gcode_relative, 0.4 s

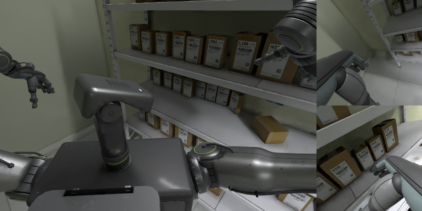R 232 -488 1361, 80 -4 -60, -11 -99 -9, 114, tips 18 -13 147, 25 124 148, 5 125 149, -15 125 145, -33 123 122. L 442 407 1167, 0 0 -100, -100 0 0, 114, tips 18 13 147, 25 -124 148, 5 -124 149, -15 -125 145, -33 -123 122. Camera -238 -99 1515, 85 -2 -52, -4 -100 -2

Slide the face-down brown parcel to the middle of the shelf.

T1 G91 G1 X-0.2 Y-0.6 Z-35.0
T2 G91 G1 X-0.3 Y0.3 Z-34.9
